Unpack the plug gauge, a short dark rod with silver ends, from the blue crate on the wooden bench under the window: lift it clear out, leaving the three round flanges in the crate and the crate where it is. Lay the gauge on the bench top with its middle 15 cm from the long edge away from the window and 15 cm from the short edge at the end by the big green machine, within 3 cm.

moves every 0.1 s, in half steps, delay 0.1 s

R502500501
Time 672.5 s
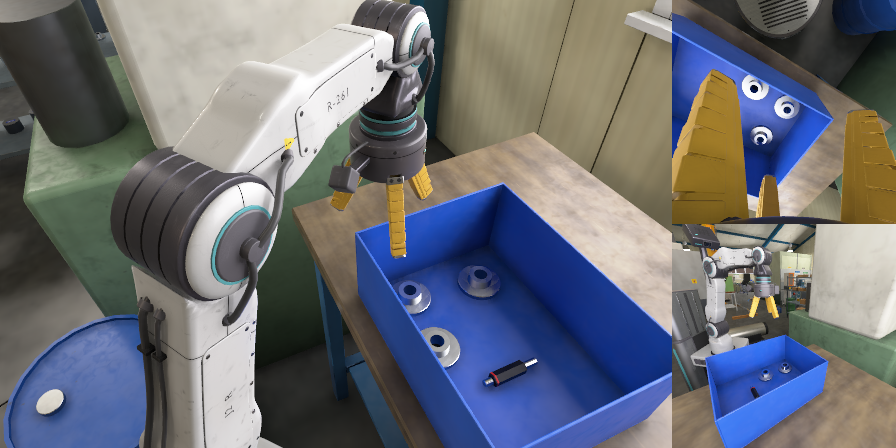C543 R508606363499600500408499539101e470554309

R505500498
R511502496500504500497
R520504492500508500500
R530506488500510500496
R541506485500514500500
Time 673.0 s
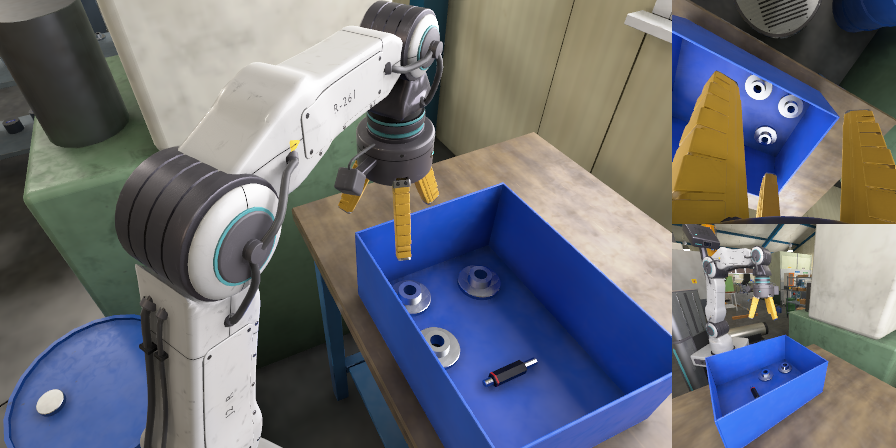C543 R512607361499600500410499544094e471554309

R547508481500518500496
R554512477500520500500
R559516476500522500494
R563520476500524500500
R563524476500526500494
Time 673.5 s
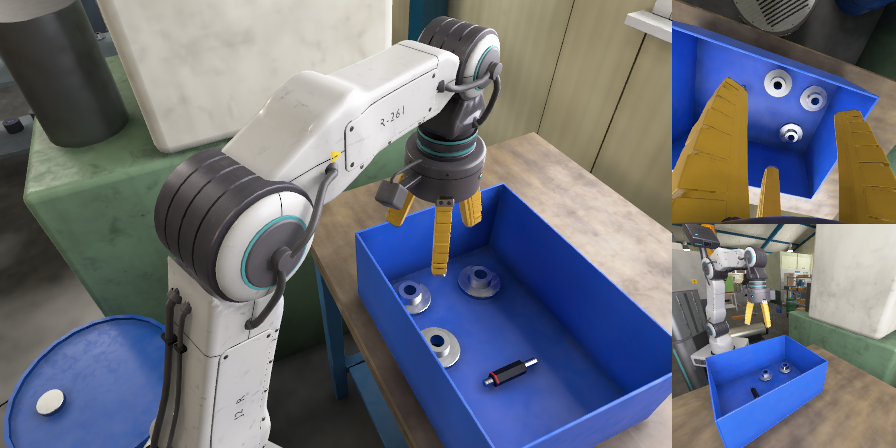C543 R525610356499600500419499559086e476555310

R563530476500528500500
R562534473500528500494
R560538474500526500500
R556542477501526498494
R550546480501526498500
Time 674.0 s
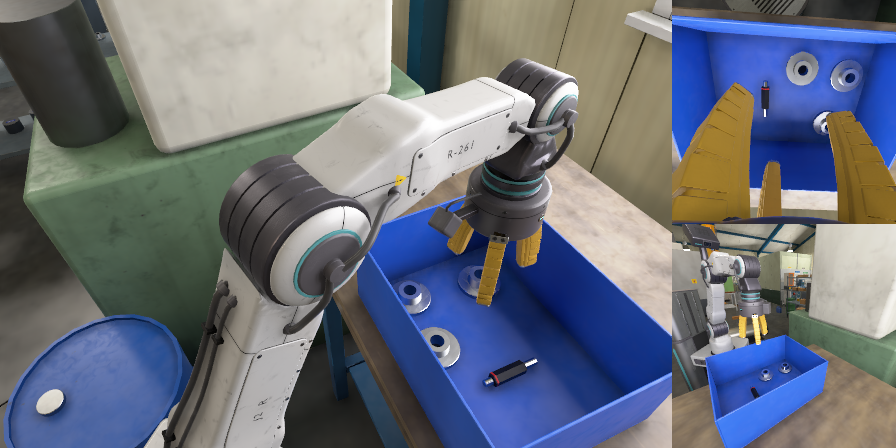C543 R542619349499600500437499577076e486559311

R544550479500524500495
R540552482500522500500
R537556485501522498497
R530556488501518498500
R522558491500514500500
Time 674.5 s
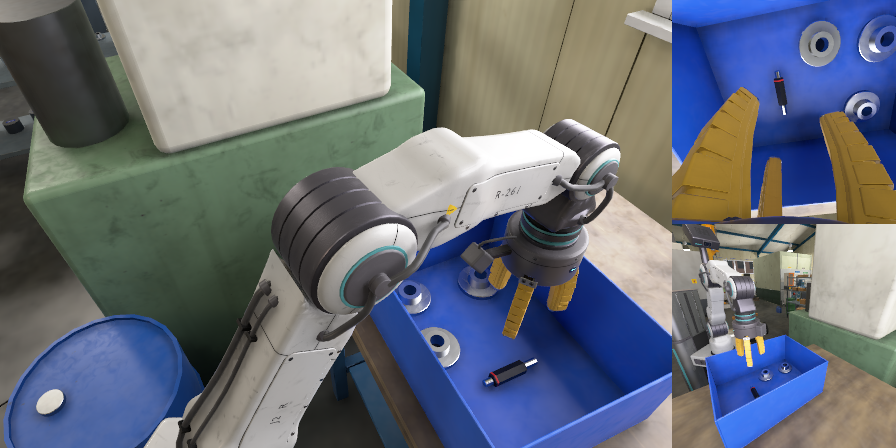C543 R553634343499600501455499589067e495563312

R517556493500512500500
R514556494
R511552496501504498500
R507548499501502498497
R503542499
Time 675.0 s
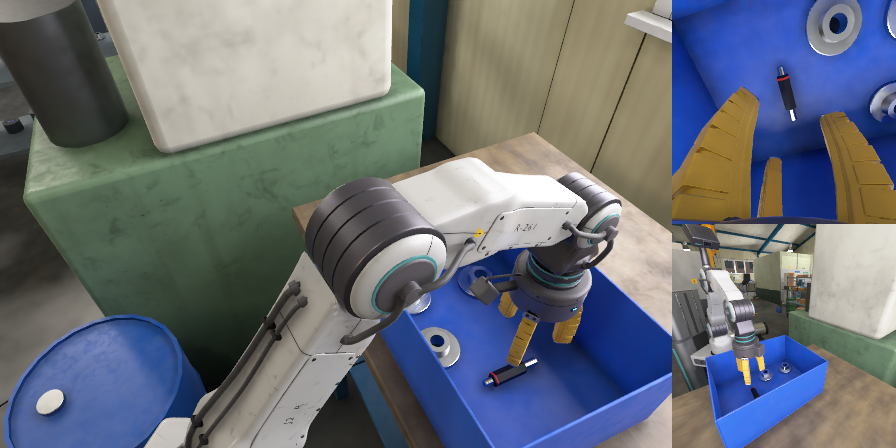C543 R557649342499600501462499593067e501567313

R501534498
R500524500
R500518500
R499510502
hold
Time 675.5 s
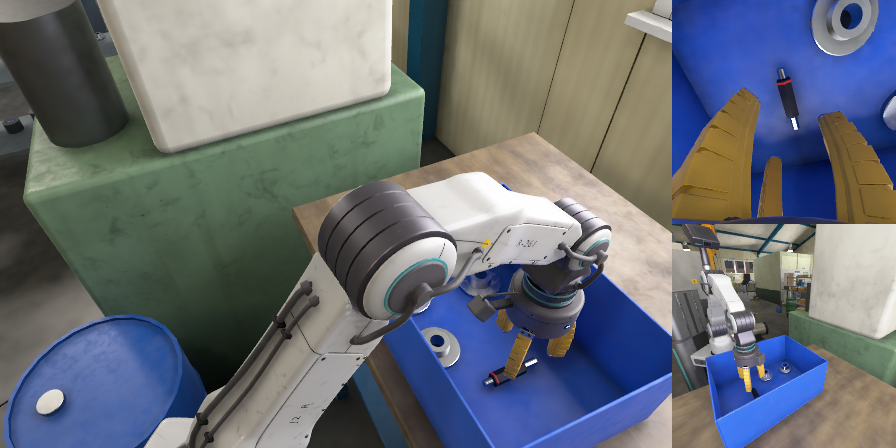C543 R557656342500600501462499593066e503569314

hold
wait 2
R500504500
R500510500
R500520500
R500526500
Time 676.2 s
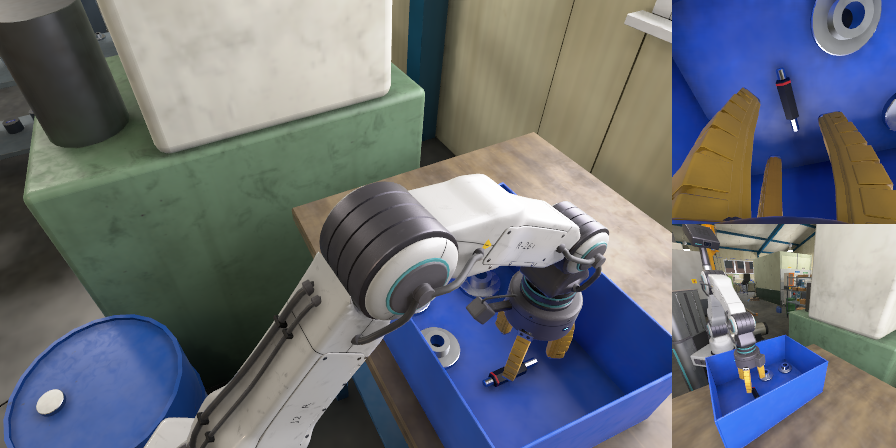C543 R557659342500600501462499593066e504569315

R500532500
R500536500
R500540500500502500500
R498540499
R498540499
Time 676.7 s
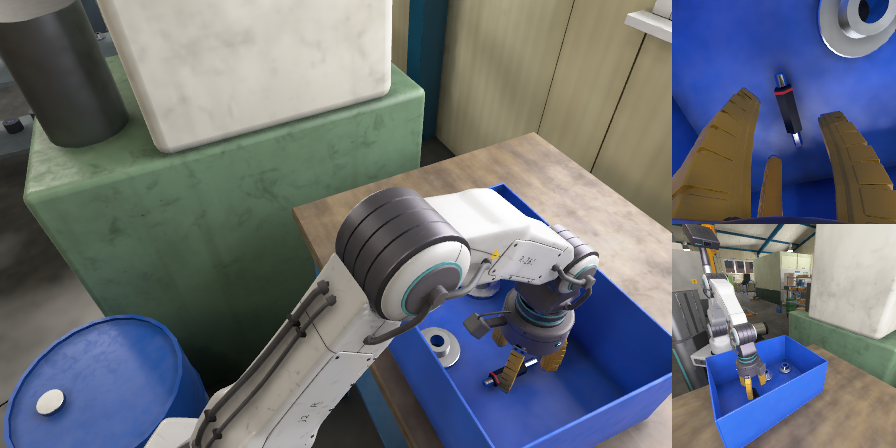C543 R557668342499600501463499593066e507572316

R498538499
R498534499
R500526500
R500520500
R500514500
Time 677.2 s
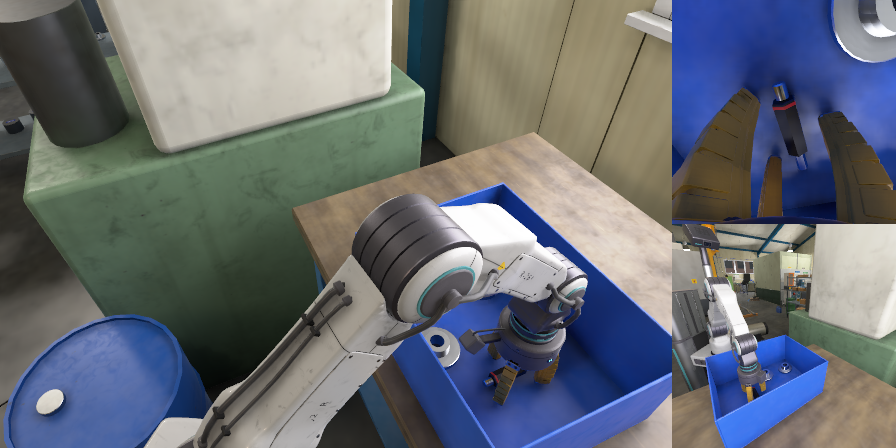C543 R557677341500600501463499593066e510576318

hold
hold
R498500499500500500490
R496496498500500500490
R497496501500500500490
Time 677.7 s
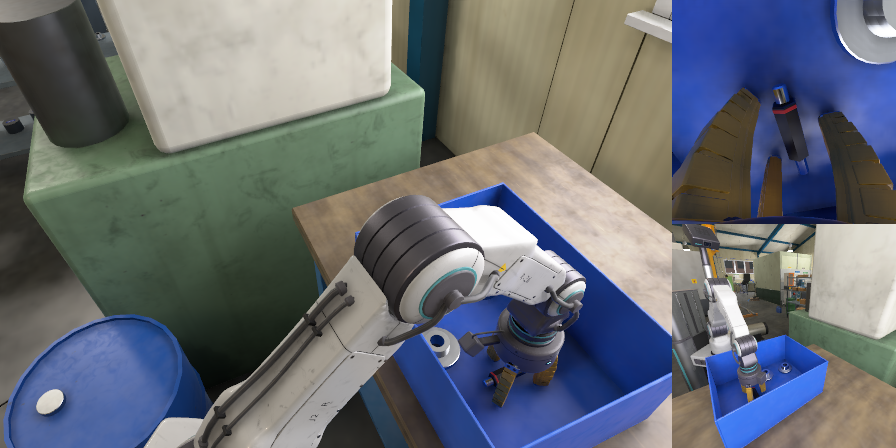C543 R557677341499600501463499593065e510576318

hold
hold
R500500500500500500460
R500500500500500500460
R500498500500500500460
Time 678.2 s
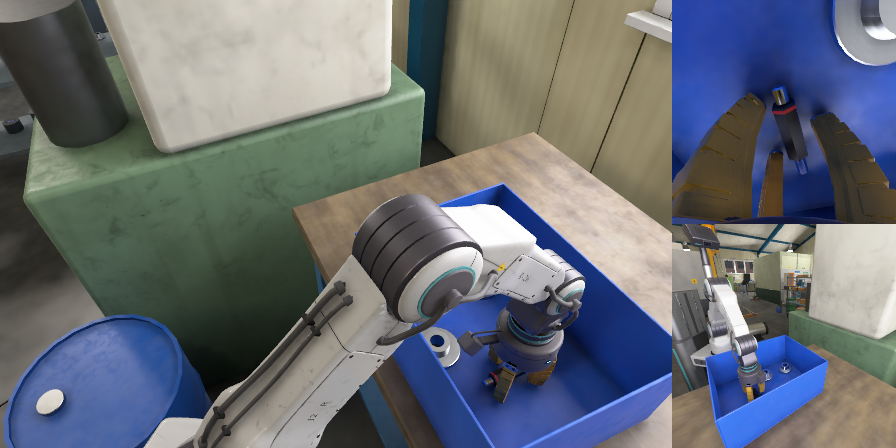C543 R557677341500600501463499593049e510575318

R500498500500500500460
R500500500500500500463
hold
hold
hold
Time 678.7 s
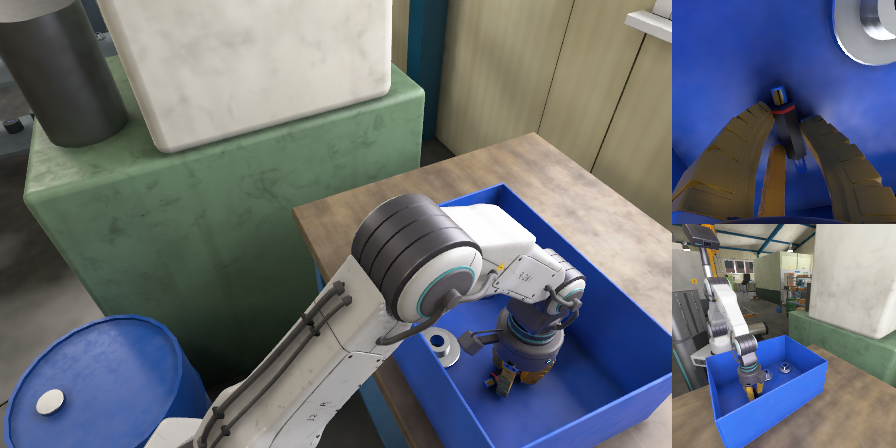C543 R557677341500600501463499593029e510575318

hold
R500504500
hold
hold
R500498500
R500488500
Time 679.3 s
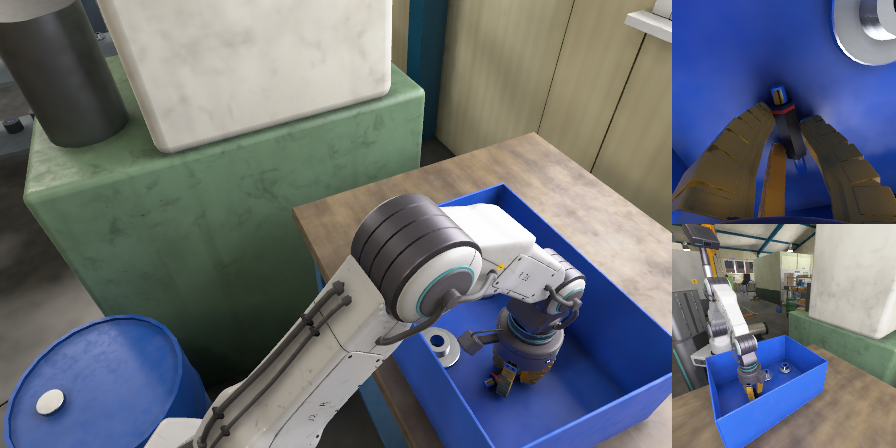C543 R557677341500600501463499593028e510575318

R500476500
R499468502
R499460502
R496452503
R496444504
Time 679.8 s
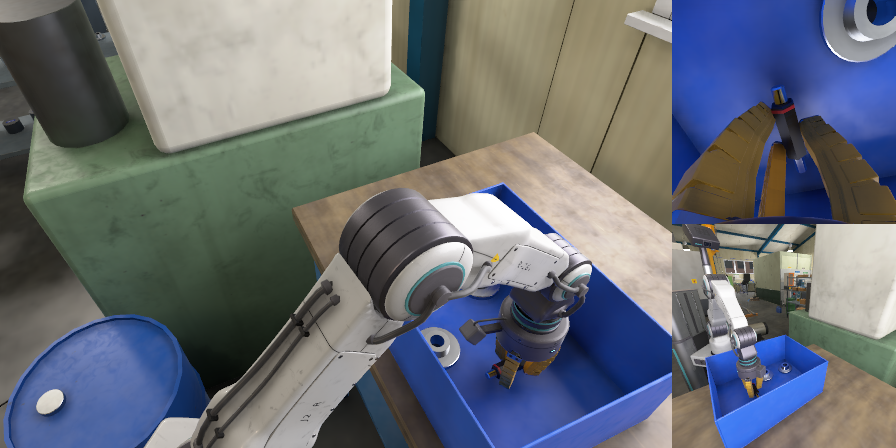C543 R556669341500600501463499593028e507572316

R496436504
R494428508
R492424512
R488424516500502500500
R483426521500504500500
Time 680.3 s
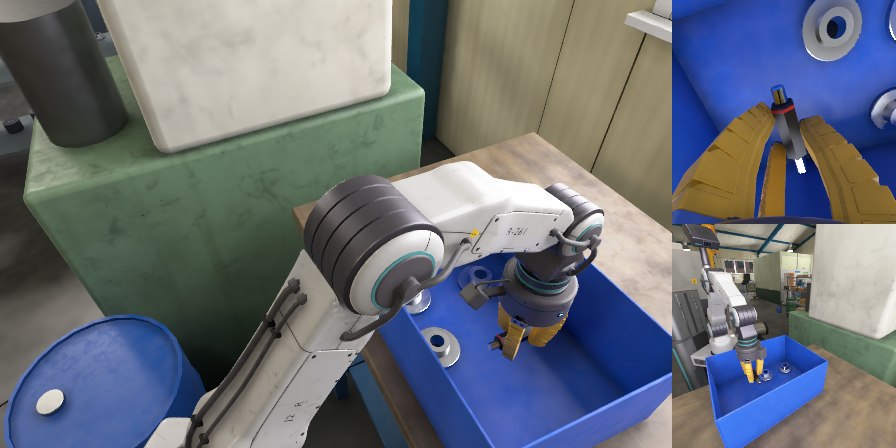C543 R555650344500600501463499593028e500567314

R477430524500506500500
R474432530500510500500
R468438538501512498500
R463446544501514498500
R458456548501516498500
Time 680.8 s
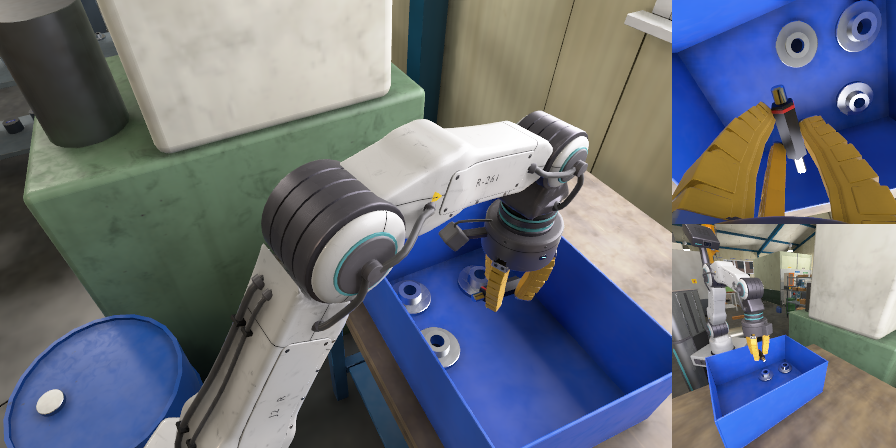C543 R547632352501600502471499596028e493562314

R455464551503518499500
R451470554503520499500
R447474557503522499500
R448482559503522499500
R449488562503522499500
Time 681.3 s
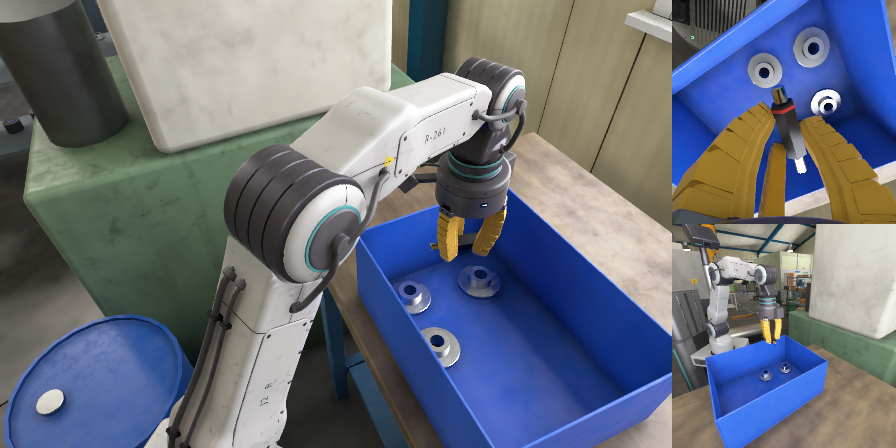C543 R534623367502600503490497599028e486561318

R449492562504524500500
R449494562504524500500
R451496563504522500500
R452500565504522500500
R454504566504520500500
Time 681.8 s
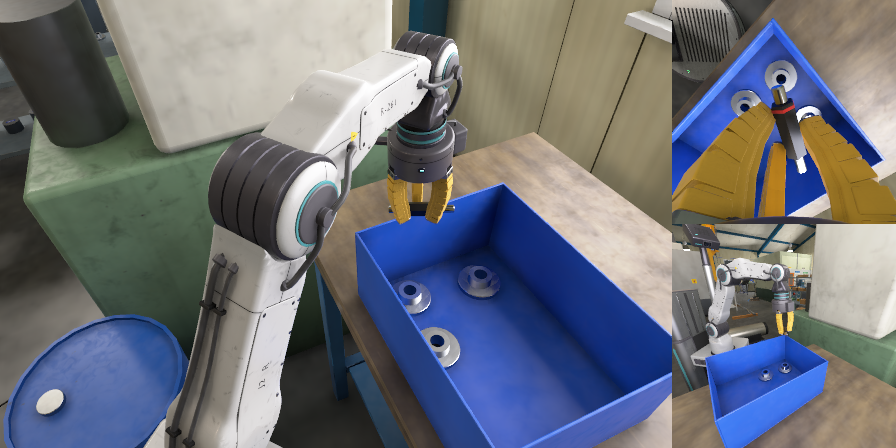C543 R519621385504600506514493599028e480563327

R457508568504518502500
R462512568504518502500
R464518569504516502500
R469526567504512500500
R474534565504510500500
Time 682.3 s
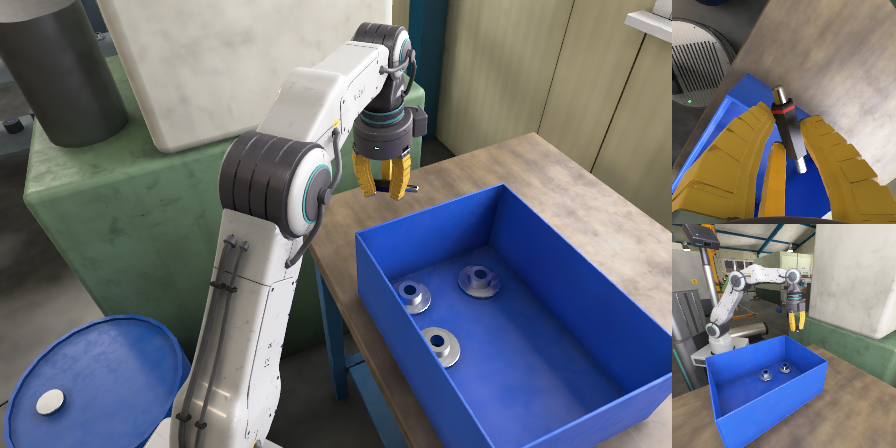C543 R509625402503600508528491596028e479568337

R481542564502508501500
R486550560502504501500
R493556555
R496560549
R498564544
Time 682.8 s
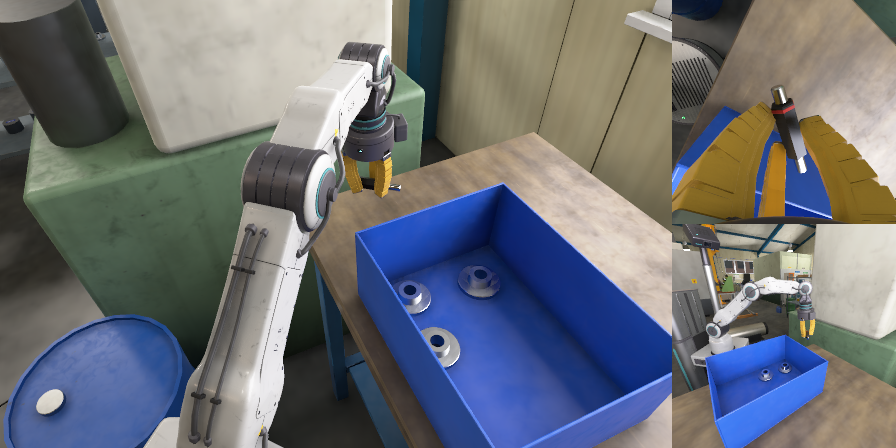C543 R505638419503600509533490594028e480580351

R501566538
R503568535
R503570530
R504568524
R505562518
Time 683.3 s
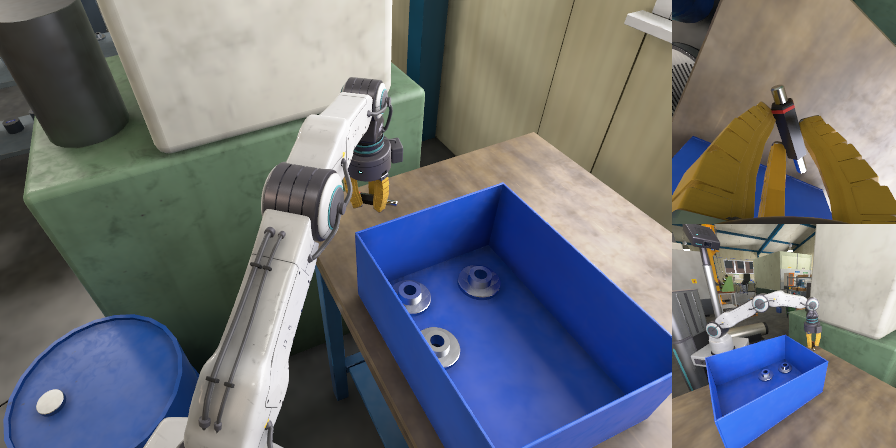C543 R505658429503600509532490594028e481595361

R503552513
R502546510
R504538506
R503530504
R502520501
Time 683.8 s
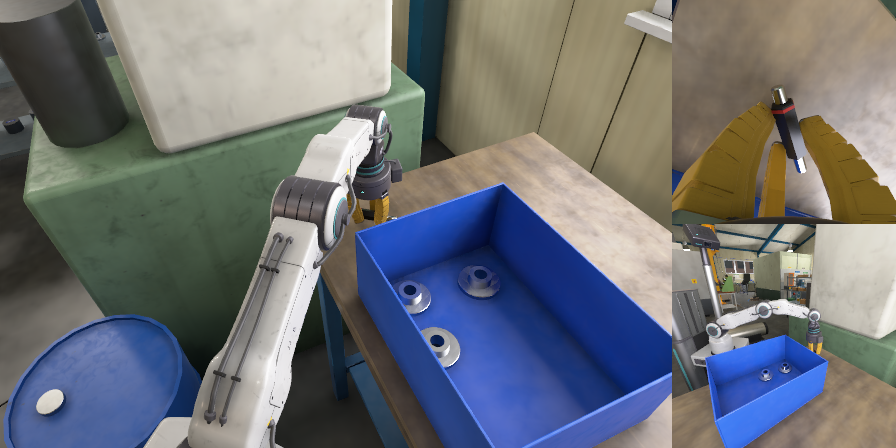C543 R505672433503599510532490594028e482604365

R503514499
R501508498
hold
hold
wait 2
R503496499
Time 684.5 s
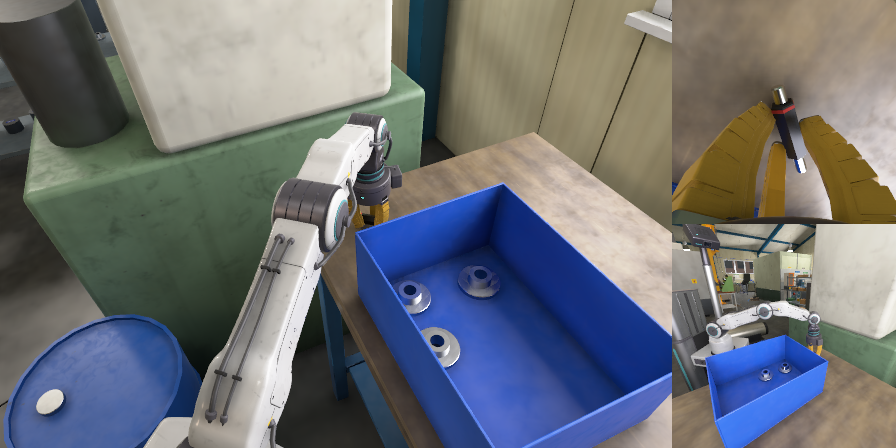C543 R505674433503599510532490594028e482605365

R504496497
hold
hold
R501496498
hold
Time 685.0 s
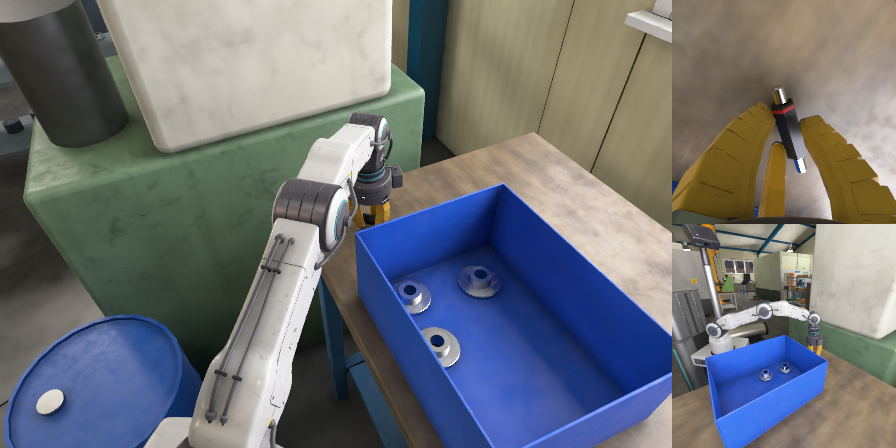C543 R506674432503599510532490594028e482605365

R501498498
R501504498
R500508500
R500508500
R500506500
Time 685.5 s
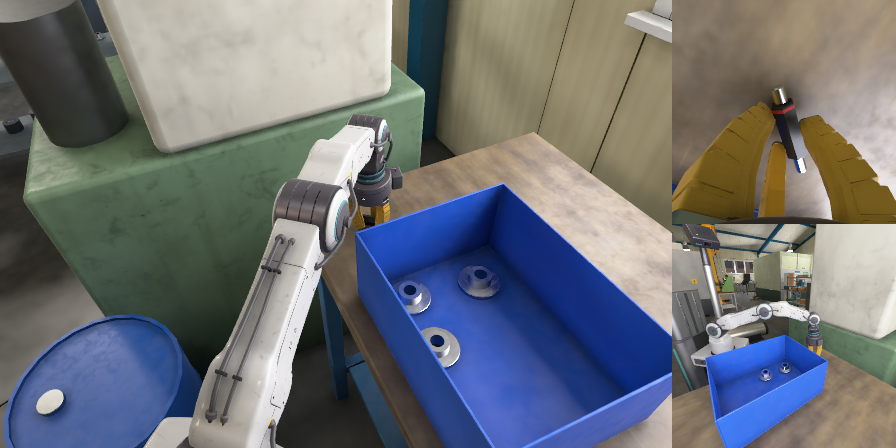C543 R506675433503599510532490594028e483605365

R501506498
R504506497
R502506496
R501504498
R500502500
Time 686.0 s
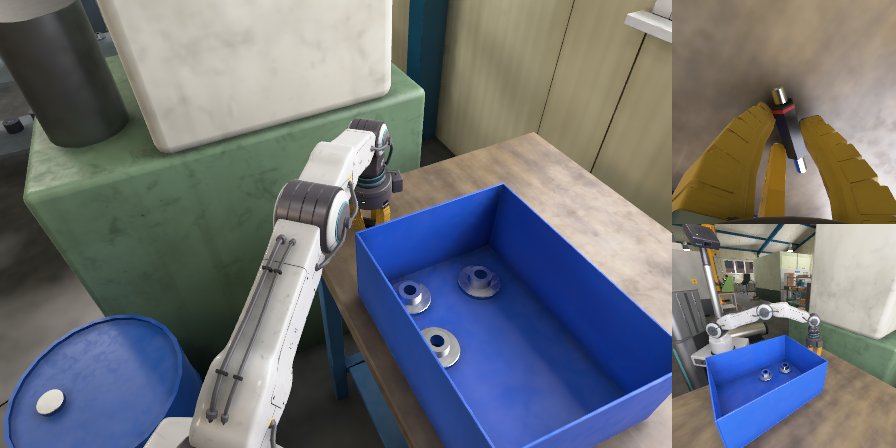C543 R506677433503599510532490594028e483606365

R501504498
R501504498
R501498498
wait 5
R501498498500500500514
R501498498500500500512
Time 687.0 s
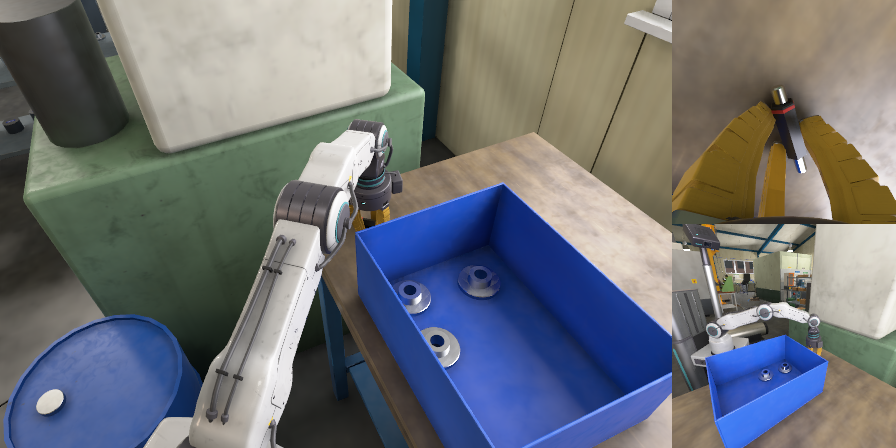C543 R506678433503599510532490594028e483606366

hold
hold
R501500498500500500509
hold
hold
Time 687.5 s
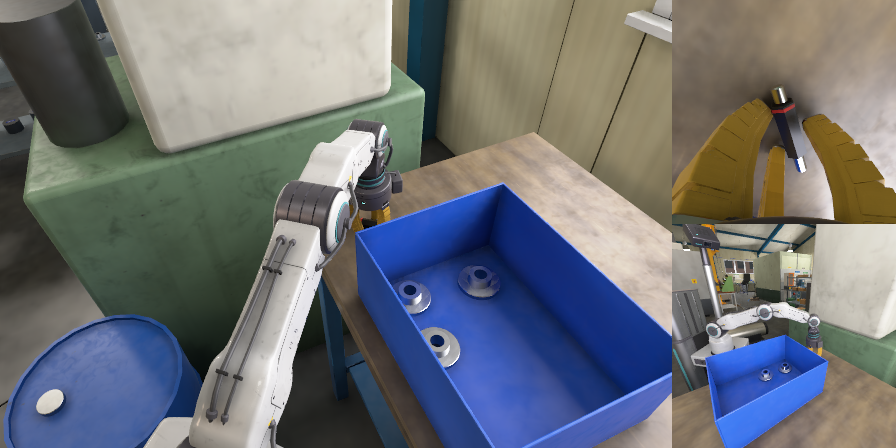C543 R506678433503599510532490594038e483606366

hold
R501498498500500500507
hold
R501498498500500500512
hold
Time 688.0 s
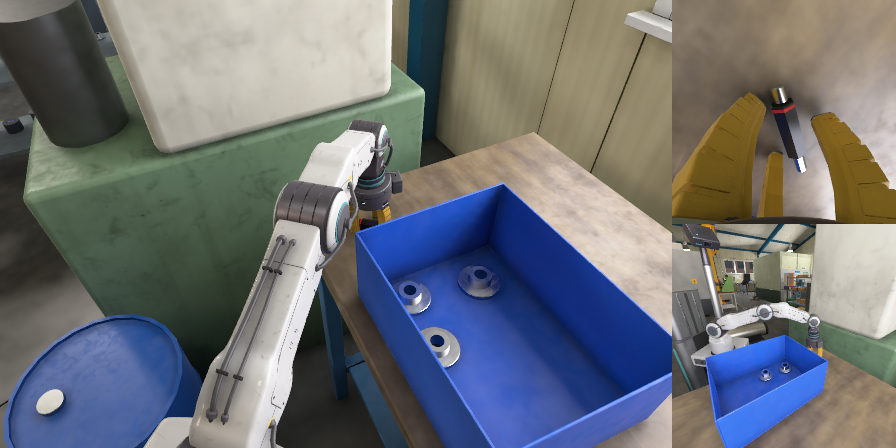C543 R506678433503599510532490594056e483606366

hold
hold
R501494498500500500503
R501486498500500500507
R499474497
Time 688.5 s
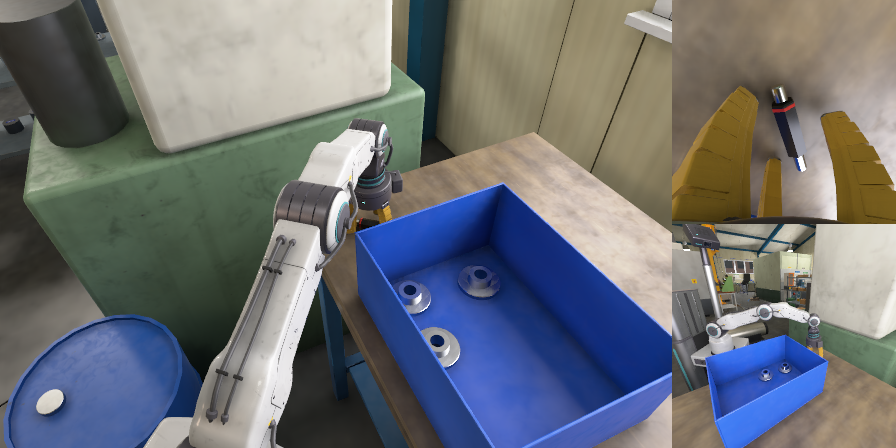C543 R506677433503599510532490594072e483606366

R498464495500500500503
R498456495
R496448494500500500503
R494444490
R490440488500500500504
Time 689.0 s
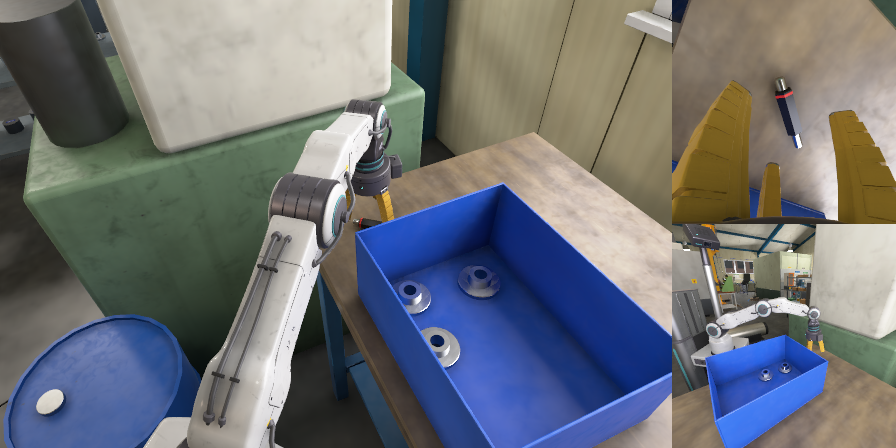C543 R505664431503599510532490594081e481600363

R489440486
R487440485500498500503
R485442481
R483444480500498500504
R484450483500498500500
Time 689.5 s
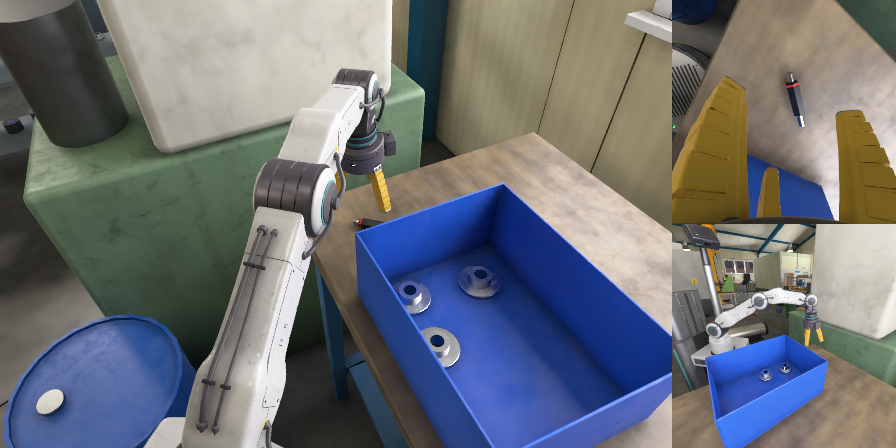C543 R501650428503599510532489594091e479592360

R484456483500498500504
R485462486
R488468488500498500504
R492478489
R495486491
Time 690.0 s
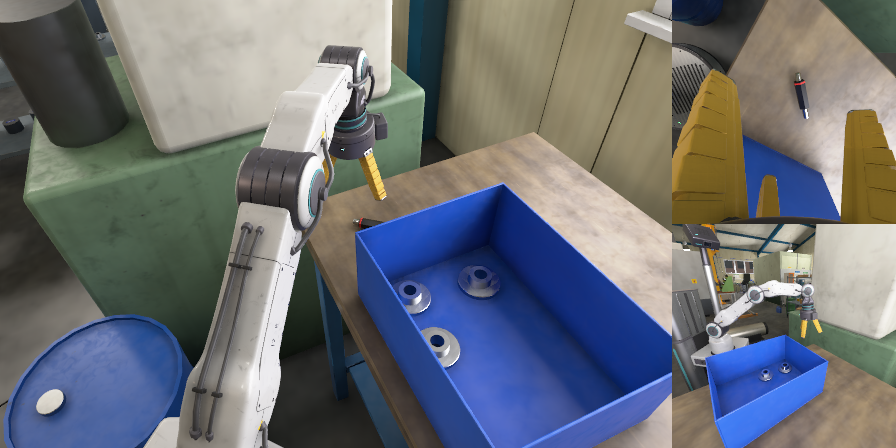C543 R497639424503599511530489595101e476585355

R498492495
hold
hold
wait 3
R502502501
hold
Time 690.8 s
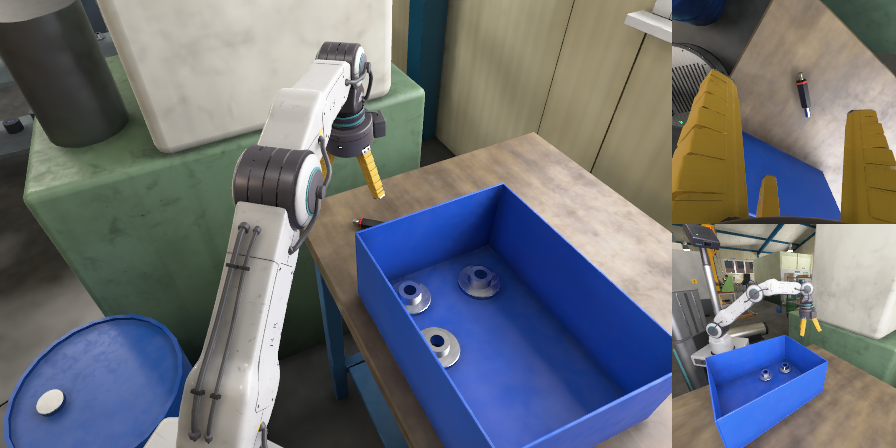C543 R496638423503599510530489595101e476583354

hold
hold
hold
hold
hold
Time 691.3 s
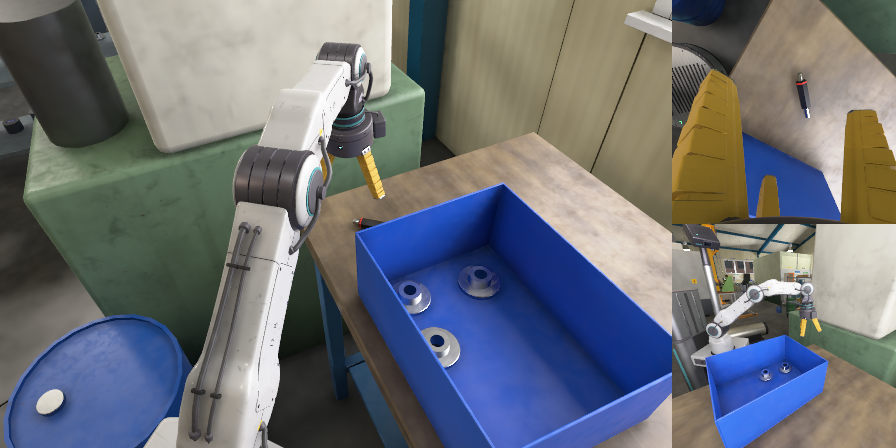C543 R496638424503599510530489595101e476584355

hold
hold
hold
hold
hold
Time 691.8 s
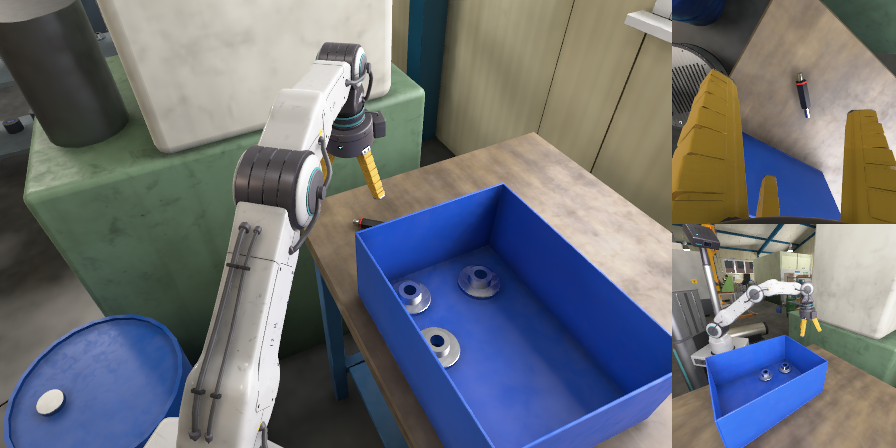C543 R496638424503599510530489595101e476584355

done
